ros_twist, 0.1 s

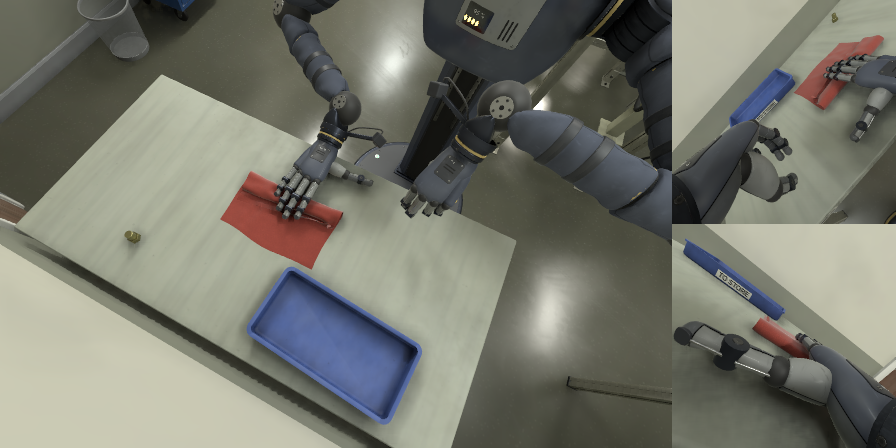R 492 -152 836, 46 7 -88, 88 3 47, 96, tips 122 4 34, 27 144 97, 5 153 102, -17 145 97, -39 124 84. L 422 58 963, 0 0 -100, -98 17 0, 25, tips 15 -27 124, 24 -67 125, 7 -67 126, -10 -40 66, -21 -39 60. Camera 756 48 1536, -33 -16 -93, -54 84 5

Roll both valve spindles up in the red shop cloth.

right_twist: {linear: {x: 0.000, y: 0.000, z: 0.000}, angular: {x: 0.00, y: 0.00, z: 0.00}}
right_gripper: {position: 0.096}
right_thumb: {thumb_x: 0.000, thumb_y: 0.000, thumb_z: 0.000}
right_index: {index_x: 0.000, index_y: 0.000, index_z: 0.000}
right_middle: {middle_x: 0.000, middle_y: 0.000, middle_z: 0.000}
right_ring: {ring_x: 0.000, ring_y: 0.000, ring_z: 0.000}
right_little: {little_x: 0.000, little_y: 0.000, little_z: 0.000}
left_twist: {linear: {x: 0.000, y: 0.000, z: 0.000}, angular: {x: 0.00, y: 0.00, z: 0.00}}
left_gripper: {position: 0.025}
left_thumb: {thumb_x: 0.000, thumb_y: 0.000, thumb_z: 0.000}
left_index: {index_x: 0.000, index_y: 0.000, index_z: 0.000}
left_middle: {middle_x: 0.000, middle_y: 0.000, middle_z: 0.000}
left_ring: {ring_x: 0.000, ring_y: 0.000, ring_z: 0.000}
left_little: {little_x: 0.000, little_y: 0.000, little_z: 0.000}
